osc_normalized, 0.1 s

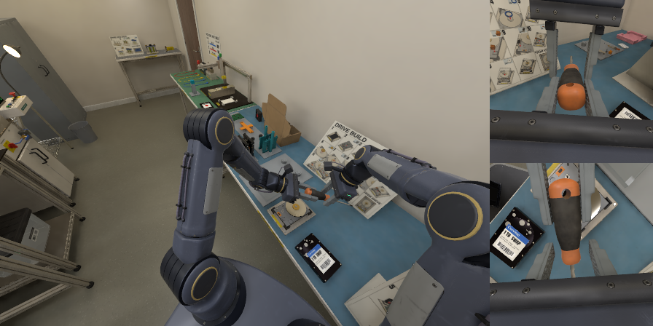R 506 -63 185, -9 24 -97, 94 34 0, 47. L 488 -16 194, 33 -91 -26, -94 -34 0, 33. Camera 44 40 736, 61 34 -72, 49 -87 0

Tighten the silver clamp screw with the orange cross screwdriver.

[0.012, -0.019, 0.066, 0.000, 0.000, 0.000, 0.14, 0.000, 0.000, 0.000, 0.000, 0.000, 0.000, 0.64]
